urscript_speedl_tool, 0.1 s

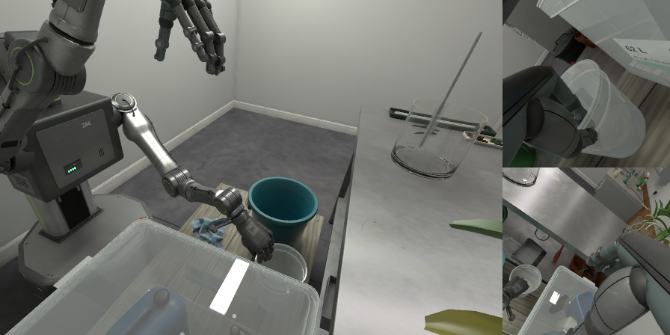R -117 108 536, 0 100 0, 92 0 -38, 114, tips 18 -13 147, 25 124 148, 5 125 149, -15 125 145, -33 123 122. L 90 778 579, 24 97 6, -73 14 67, 0, tips 17 -46 147, 20 -61 149, 5 -60 147, -14 -58 144, -32 -62 130. Camera 950, 4 55 83, 100 -8 0

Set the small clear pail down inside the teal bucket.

speedl(in_tool([0.000, 0.000, 0.000, 0.00, 0.00, 0.00]), a=5) # right
rq_move(0) # right
set_thumb([0.000, 0.000, 0.000]) # right
set_index([0.000, 0.000, 0.000]) # right
set_middle([0.000, 0.000, 0.000]) # right
set_ring([0.000, 0.000, 0.000]) # right
set_little([0.000, 0.000, 0.000]) # right
speedl(in_tool([-0.032, -0.004, -0.140, 0.00, 0.00, 0.00]), a=5) # left
rq_move(254) # left
set_thumb([0.000, 0.000, 0.000]) # left
set_index([0.000, 0.000, 0.000]) # left
set_middle([0.000, 0.000, 0.000]) # left
set_ring([-0.004, -0.011, 0.010]) # left
set_little([0.000, 0.000, 0.000]) # left
